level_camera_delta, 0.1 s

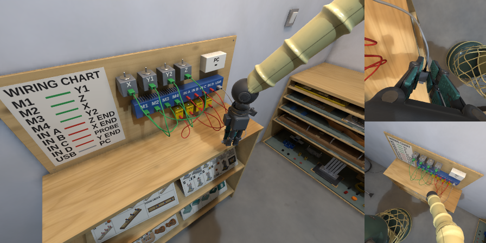R 211 503 485, 0 100 0, 9 0 -100, 19. Camera 1387, 0 64 77, 100 -1 0

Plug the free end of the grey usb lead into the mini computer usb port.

R528489517500515500481
